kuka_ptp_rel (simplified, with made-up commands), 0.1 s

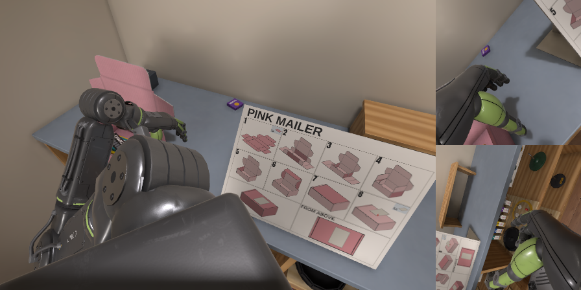R joints -40 44 37 116 113 -60 43, 315 -315 130, 11 99 -12, 83 -16 -53, 72, tips 15 -12 123, 15 106 123, 6 44 75, -10 41 66, -21 39 59. L joints -43 10 94 137 77 -95 -17, 83 489 135, 3 -2 -100, -93 -37 -2, 85, tips 15 1 126, 21 -97 126, 4 -100 125, -12 -98 122, -28 -98 106. Torso joints 351. Base. Head 66 48. Camera 49 71 578, 27 61 -74, 91 -41 0

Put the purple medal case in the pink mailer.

R: GRIP(71.7)
L: PTP_REL {A1 0.93, A2 3.29, A3 -4.25, A4 0.45, A5 -2.28, A6 0.22, A7 2.60}
L: GRIP(84.2)
L: SET_index({index_x 0.0, index_y 1.6, index_z -0.2})
